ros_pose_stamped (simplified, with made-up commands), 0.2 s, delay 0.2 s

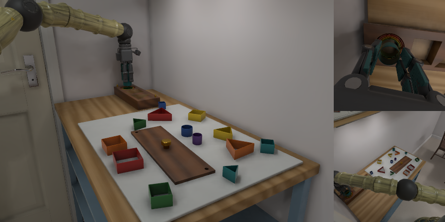R 995 -170 98, 0 0 -100, -66 -75 0, 44. Base. Camera -43 -1012 358, 82 48 -32, 50 -87 -2
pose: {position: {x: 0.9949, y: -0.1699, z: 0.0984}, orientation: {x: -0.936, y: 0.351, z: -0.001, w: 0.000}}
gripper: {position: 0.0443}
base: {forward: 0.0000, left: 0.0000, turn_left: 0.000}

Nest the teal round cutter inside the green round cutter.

pose: {position: {x: 0.9950, y: -0.1712, z: 0.0701}, orientation: {x: -0.936, y: 0.351, z: -0.002, w: -0.001}}
gripper: {position: 0.0406}
base: {forward: -0.0001, left: 0.0000, turn_left: 0.000}
